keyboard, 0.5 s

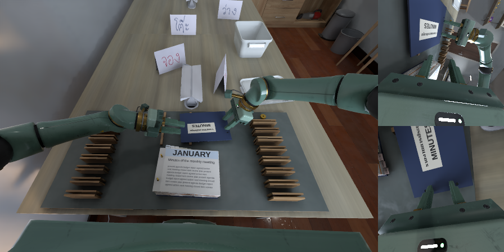R 164 551 388, -40 92 -1, -5 0 100, 40. L -35 483 316, 94 34 5, 34 -94 1, 40. Base. Head 2 56. Camera 1342, 0 83 56, 100 0 0

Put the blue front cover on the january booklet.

R> d12 f1 w1
